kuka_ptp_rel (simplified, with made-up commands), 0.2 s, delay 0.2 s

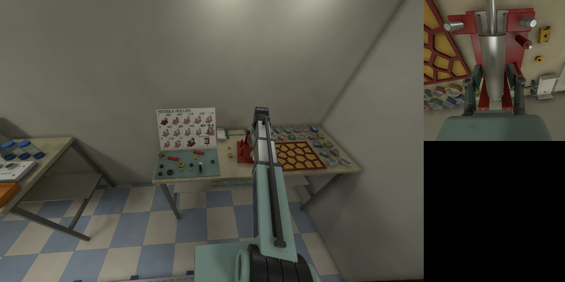R joints 14 95 115 110 0 -95 -4, 714 -163 116, 0 0 -100, 17 98 0, 50. Torso joints 605. Base. Camera 37 165 791, 72 -5 -69, -6 -100 0

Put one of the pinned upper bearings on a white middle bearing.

PTP_REL {A1 -1.36, A2 1.43, A3 -1.6, A4 -1.5, A5 0.00, A6 -1.42, A7 0.36}
GRIP(39.8)
